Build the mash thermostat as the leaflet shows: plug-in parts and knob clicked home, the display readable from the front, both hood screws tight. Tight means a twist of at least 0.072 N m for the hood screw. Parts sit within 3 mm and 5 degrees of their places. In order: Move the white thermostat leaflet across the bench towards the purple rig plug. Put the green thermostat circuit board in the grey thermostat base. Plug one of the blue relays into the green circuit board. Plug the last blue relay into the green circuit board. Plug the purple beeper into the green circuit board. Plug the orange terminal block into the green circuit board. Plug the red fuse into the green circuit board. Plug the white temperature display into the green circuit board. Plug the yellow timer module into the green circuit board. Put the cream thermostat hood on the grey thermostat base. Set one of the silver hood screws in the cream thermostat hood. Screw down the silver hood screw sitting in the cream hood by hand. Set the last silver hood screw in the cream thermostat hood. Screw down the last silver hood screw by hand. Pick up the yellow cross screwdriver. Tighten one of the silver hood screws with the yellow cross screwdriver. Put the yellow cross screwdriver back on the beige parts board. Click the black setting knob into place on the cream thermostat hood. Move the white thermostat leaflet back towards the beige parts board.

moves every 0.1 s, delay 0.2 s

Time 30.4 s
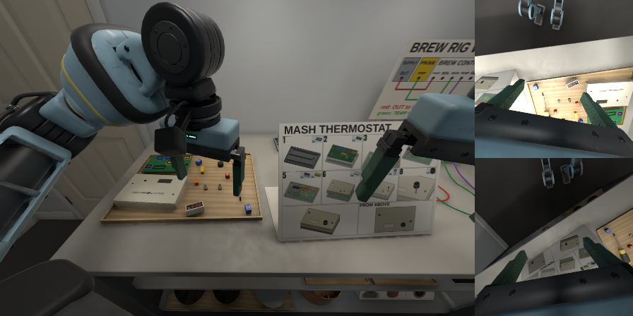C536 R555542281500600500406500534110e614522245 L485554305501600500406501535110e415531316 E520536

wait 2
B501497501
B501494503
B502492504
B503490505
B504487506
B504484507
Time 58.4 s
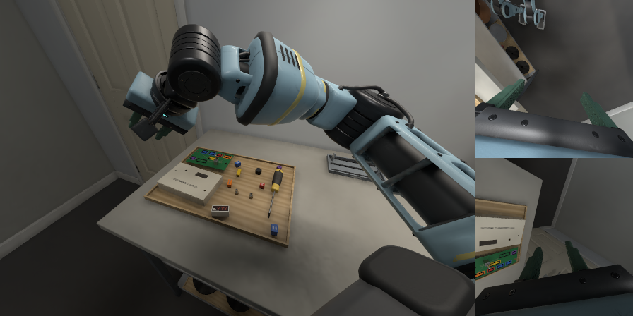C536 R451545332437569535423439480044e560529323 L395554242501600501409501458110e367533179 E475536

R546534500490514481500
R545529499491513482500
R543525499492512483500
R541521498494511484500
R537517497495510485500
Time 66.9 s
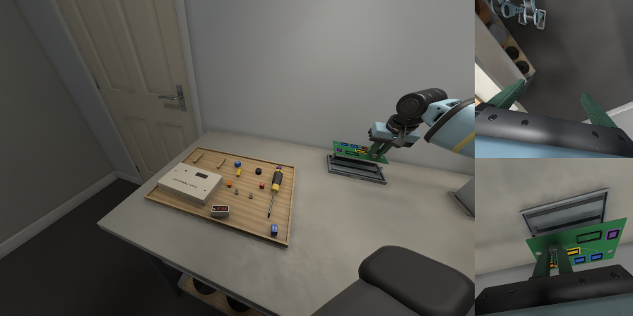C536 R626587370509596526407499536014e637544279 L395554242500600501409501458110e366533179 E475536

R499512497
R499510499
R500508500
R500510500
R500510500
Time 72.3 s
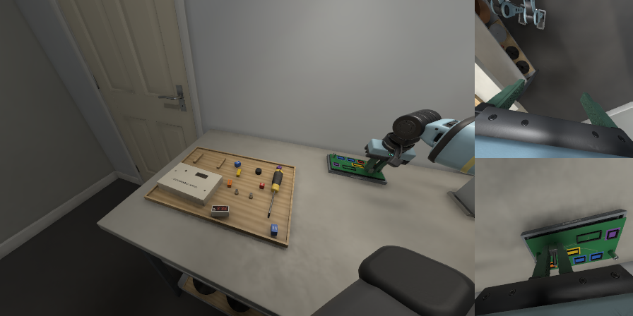C536 R624598366507597525406498535014e639545276 L395554242500600501409501458110e366533179 E475536

R500503500
hold
hold
R500503500500500501514
hold
R500502500
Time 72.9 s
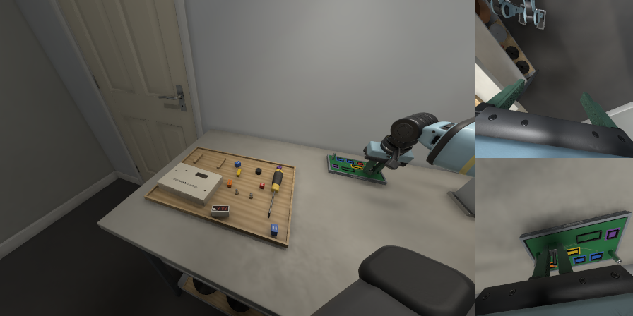C536 R624600366508596525406499535014e639545276 L395554242500600501409501458110e367533179 E475536

hold
hold
hold
R500488500
R499476499500500500508
R490472494499499500500
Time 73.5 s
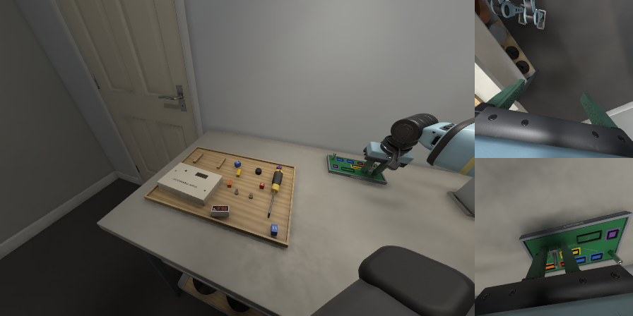C536 R624600366507597525406498535028e639545276 L395554242500600501409501458110e367533179 E475536

R478476487
R462486479497498500500
R449495471496498501500
R442500468495497501500
R441501467495497501500
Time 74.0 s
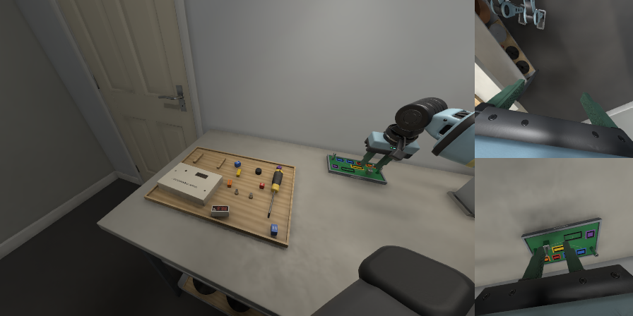C536 R612589359506597523406499533036e639544275 L395554242500600501409501458110e366533179 E475536

R440501467495497501500
R441501467495498501500
R441501467495497501500
R440501467495497502500
R441500467495497502500e481498531
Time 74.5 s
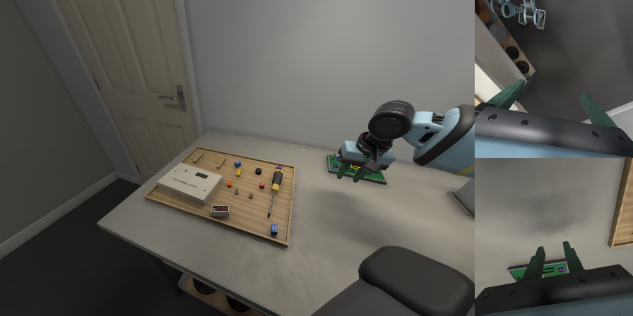C536 R585589343504599516404499529036e637544280 L395554242500600501409501458110e367533179 E475536

R442500467495497501500e476496534 Le501498499
R441501467495497501500e471495538
R441501467495498501500e464495540
R441500468495498501500e457495541
R442500468495497501500e453495539
